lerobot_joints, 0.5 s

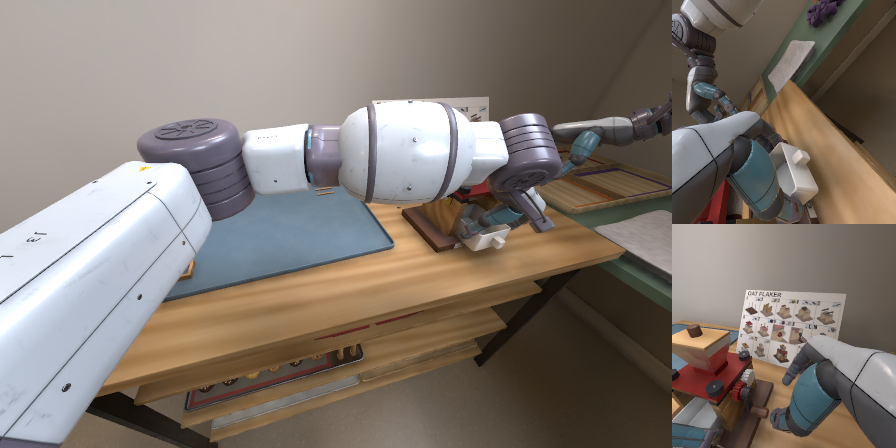R joints 117 81 -70 80 124 -67 -7, 735 -567 152, -7 53 -84, 98 19 5, 26, tips 21 26 153, 22 90 155, 9 54 93. L joints 128 -4 -88 94 61 -62 19, 628 -406 67, 36 6 -93, -18 98 -1, 83, tips 22 -7 153, 29 -110 154, 6 -110 154. Torso joints 283. Camera 262 -9 404, 78 -8 -62, -11 -99 0
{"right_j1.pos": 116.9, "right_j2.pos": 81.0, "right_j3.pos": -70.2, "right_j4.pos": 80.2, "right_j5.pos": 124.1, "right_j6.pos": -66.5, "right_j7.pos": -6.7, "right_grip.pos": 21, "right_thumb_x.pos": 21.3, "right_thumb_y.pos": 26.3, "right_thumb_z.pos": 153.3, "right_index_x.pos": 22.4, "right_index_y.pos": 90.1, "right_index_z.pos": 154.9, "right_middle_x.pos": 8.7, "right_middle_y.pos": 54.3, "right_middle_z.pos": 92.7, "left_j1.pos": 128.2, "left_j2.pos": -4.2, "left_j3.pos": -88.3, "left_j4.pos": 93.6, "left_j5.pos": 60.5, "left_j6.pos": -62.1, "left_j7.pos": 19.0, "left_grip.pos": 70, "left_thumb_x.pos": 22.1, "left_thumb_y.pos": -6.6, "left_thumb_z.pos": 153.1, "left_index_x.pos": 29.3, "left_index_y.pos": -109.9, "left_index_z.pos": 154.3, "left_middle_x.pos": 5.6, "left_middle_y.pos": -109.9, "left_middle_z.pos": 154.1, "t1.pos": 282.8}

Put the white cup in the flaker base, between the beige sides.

{"right_j1.pos": 116.9, "right_j2.pos": 81.0, "right_j3.pos": -70.2, "right_j4.pos": 80.1, "right_j5.pos": 124.1, "right_j6.pos": -66.5, "right_j7.pos": -6.8, "right_grip.pos": 22, "right_thumb_x.pos": 21.4, "right_thumb_y.pos": 25.5, "right_thumb_z.pos": 153.3, "right_index_x.pos": 22.4, "right_index_y.pos": 90.2, "right_index_z.pos": 154.9, "right_middle_x.pos": 8.6, "right_middle_y.pos": 54.3, "right_middle_z.pos": 92.8, "left_j1.pos": 128.1, "left_j2.pos": -4.1, "left_j3.pos": -88.3, "left_j4.pos": 93.6, "left_j5.pos": 60.4, "left_j6.pos": -62.0, "left_j7.pos": 18.9, "left_grip.pos": 83, "left_thumb_x.pos": 21.9, "left_thumb_y.pos": 3.3, "left_thumb_z.pos": 152.9, "left_index_x.pos": 29.4, "left_index_y.pos": -119.1, "left_index_z.pos": 154.3, "left_middle_x.pos": 5.6, "left_middle_y.pos": -119.4, "left_middle_z.pos": 154.2, "t1.pos": 282.8}
